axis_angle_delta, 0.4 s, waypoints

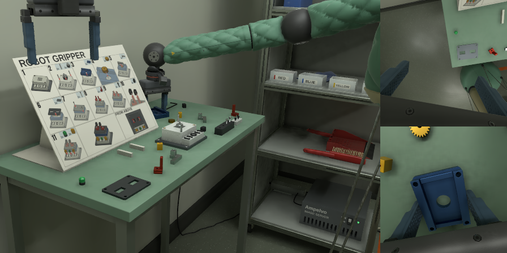R 930 147 815, 0 0 -100, 0 100 0, 70. L 494 636 1108, 0 0 -100, 0 -100 0, 110. Base. Camera -243 906 1224, 74 -59 -32, -61 -79 4

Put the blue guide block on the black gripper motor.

right position: -0.1 0.1 1.8; rotation: -0.05 0.05 -1.00 1.5; gripper: 6.0
left position: 0.0 0.0 0.0
base: 0.0 0.0 0.0
